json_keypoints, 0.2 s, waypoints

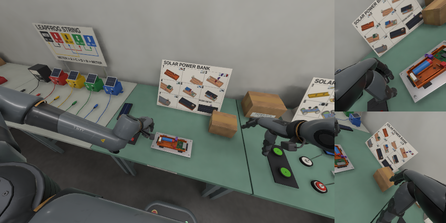R 437 -270 183, 0 0 -100, 94 34 0, 96, tips 17 -13 122, 29 106 123, 6 107 125, -18 107 121. L 441 186 65, 0 0 -100, -100 4 0, 23, tips 17 -27 123, 25 -67 124, 6 -66 124, -13 -40 67. Base. Camera 128 17 601, 66 14 -74, 21 -98 0
{"right": {"points": [436.4, -269.9, 303.3, 382.0, -289.7, 183.2, 491.0, -250.1, 183.3], "thumb": [16.9, -12.6, 122.0], "index": [29.1, 106.0, 123.5], "middle": [5.6, 106.9, 124.6], "ring": [-18.0, 106.8, 121.1]}, "left": {"points": [441.2, 185.4, 184.6, 419.2, 186.4, 64.7, 462.2, 184.6, 64.5], "thumb": [16.8, -27.3, 123.2], "index": [25.3, -67.0, 124.4], "middle": [5.6, -66.5, 124.1], "ring": [-13.1, -39.8, 67.1]}, "base": [0.0, 0.0, 0.000]}

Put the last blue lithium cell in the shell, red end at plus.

{"right": {"points": [436.5, -270.1, 303.2, 382.1, -289.9, 183.1, 491.2, -250.3, 183.3], "thumb": [16.8, -12.6, 122.0]}, "left": {"points": [436.2, 215.6, 179.5, 408.8, 216.9, 59.6, 462.8, 214.7, 59.4], "thumb": [16.8, -21.5, 123.2], "index": [26.1, -71.7, 124.4], "middle": [5.6, -72.4, 124.2], "ring": [-13.2, -39.8, 67.2]}}
